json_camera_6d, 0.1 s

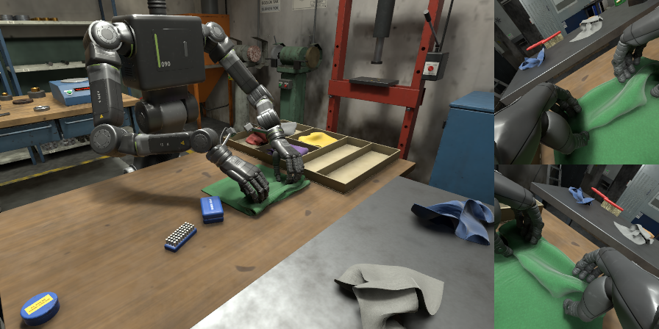R 26 89 874, 30 84 45, 81 3 -59, 44, tips 15 17 124, 21 76 125, 4 76 125, -13 77 122, -28 79 109. L 121 51 954, -1 99 11, -56 -10 82, 34, tips 15 -23 124, 21 -71 125, 4 -72 125, -12 -72 122, -27 -75 109. Base. Camera 1272, -2 -91 -42
{"right": {"position": [0.026, 0.089, 0.874], "rotation": [0.513, -0.537, 0.669, 0.805, 0.032, -0.592], "gripper": 0.044, "thumb": [0.015, 0.017, 0.124], "index": [0.021, 0.076, 0.125], "middle": [0.004, 0.076, 0.125], "ring": [-0.013, 0.077, 0.122], "little": [-0.028, 0.079, 0.109]}, "left": {"position": [0.121, 0.051, 0.954], "rotation": [-0.827, 0.053, -0.560, -0.562, -0.101, 0.821], "gripper": 0.034, "thumb": [0.015, -0.023, 0.124], "index": [0.021, -0.071, 0.125], "middle": [0.004, -0.072, 0.125], "ring": [-0.012, -0.072, 0.122], "little": [-0.027, -0.075, 0.109]}, "base": [0.000, 0.000, 0.000]}

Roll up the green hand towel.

{"right": {"position": [0.027, 0.090, 0.874], "rotation": [0.514, -0.538, 0.669, 0.805, 0.034, -0.592], "gripper": 0.038, "thumb": [0.016, 0.022, 0.124], "index": [0.021, 0.074, 0.125], "middle": [0.004, 0.075, 0.125], "ring": [-0.013, 0.071, 0.122], "little": [-0.028, 0.073, 0.109]}, "left": {"position": [0.122, 0.052, 0.954], "rotation": [-0.827, 0.051, -0.560, -0.562, -0.102, 0.821], "gripper": 0.029, "thumb": [0.015, -0.028, 0.123], "index": [0.021, -0.070, 0.125], "middle": [0.004, -0.071, 0.125], "ring": [-0.012, -0.067, 0.122], "little": [-0.027, -0.069, 0.109]}, "base": [0.000, 0.000, 0.000]}
